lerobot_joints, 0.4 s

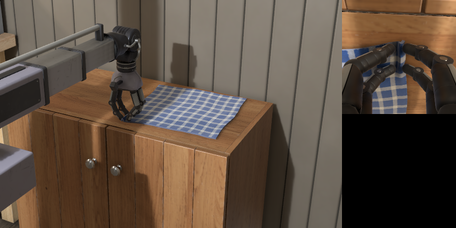R joints -88 136 127 0 -90 -96, 79 743 816, 0 0 -100, -100 -6 0, 10, tips 18 -13 146, 18 13 146, -18 12 147, -18 -13 146. Torso joints 732. Camera 922 -651 1568, -40 81 -42, 89 45 1
{"j1.pos": -87.7, "j2.pos": 136.1, "j3.pos": 127.3, "j4.pos": 0.1, "j5.pos": -89.9, "j6.pos": -96.0, "grip.pos": 8, "thumb_x.pos": 18.4, "thumb_y.pos": -12.9, "thumb_z.pos": 146.1, "index_x.pos": 18.4, "index_y.pos": 13.2, "index_z.pos": 146.5, "middle_x.pos": -18.4, "middle_y.pos": 12.3, "middle_z.pos": 146.5, "ring_x.pos": -18.4, "ring_y.pos": -13.1, "ring_z.pos": 145.6, "t1.pos": 732.0}

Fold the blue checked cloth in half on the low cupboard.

{"j1.pos": -87.3, "j2.pos": 136.6, "j3.pos": 127.9, "j4.pos": 0.2, "j5.pos": -89.9, "j6.pos": -96.4, "grip.pos": 0, "thumb_x.pos": 18.4, "thumb_y.pos": -6.6, "thumb_z.pos": 147.1, "index_x.pos": 18.4, "index_y.pos": 5.6, "index_z.pos": 146.8, "middle_x.pos": -18.4, "middle_y.pos": 4.7, "middle_z.pos": 146.7, "ring_x.pos": -18.4, "ring_y.pos": -6.7, "ring_z.pos": 147.1, "t1.pos": 731.9}
